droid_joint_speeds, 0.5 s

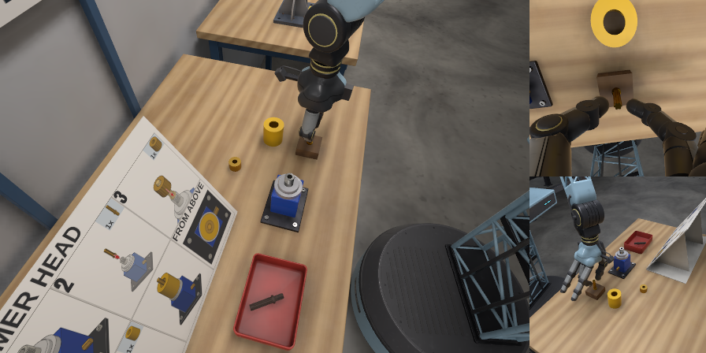R joints 4 36 -19 117 15 29 78, 594 -207 84, -2 -6 -100, -36 -93 6, 23, tips 0 -24 176, 30 125 157, 0 22 178, -30 125 157. Torso joints 517. Camera 696 323 618, 2 -57 -82, -100 -6 2

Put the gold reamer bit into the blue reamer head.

[0.02, 0.04, 0.02, 0.00, 0.02, -0.04, -0.01, 0.85, 0.000, 0.002, 0.000, 0.000, 0.000, 0.000, 0.000, 0.000, 0.000, 0.000, 0.000, 0.000, 0.000]
